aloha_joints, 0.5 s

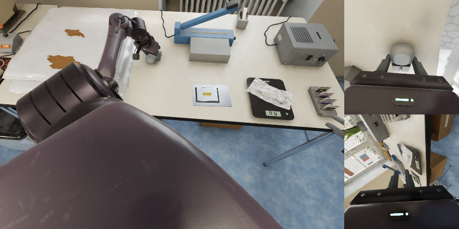R joints 78 46 -104 75 -5 33 5, 655 -100 875, 36 85 -38, -51 -16 -85, 18. L joints 11 41 38 63 -70 -56 49, 463 644 757, 35 13 -93, -37 93 -1, 59. Torso joints 662. Camera 98 53 1355, 31 38 -87, 77 -64 0
[0.191, 0.717, 0.658, 1.106, -1.224, -0.969, 0.858, 0.53, 1.356, 0.800, -1.813, 1.304, -0.080, 0.584, 0.086, 0.16, 0.662]

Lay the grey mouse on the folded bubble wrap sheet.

[0.258, 0.714, 0.701, 1.150, -1.389, -1.051, 0.942, 0.41, 1.356, 0.801, -1.813, 1.304, -0.080, 0.584, 0.086, 0.16, 0.661]
